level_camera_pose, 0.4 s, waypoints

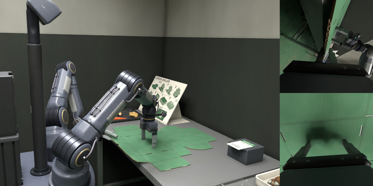R 58 545 1334, 1 100 0, 44 0 -90, 110. L -126 539 1363, 90 27 -35, 34 -93 17, 16. Base. Camera 559, 0 20 98, 100 -2 0
R515636583501600500544500410110 L468635591590527465534407517016 B500500500

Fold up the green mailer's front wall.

R514639583500600500544500410110 L469635591590527465534407517000
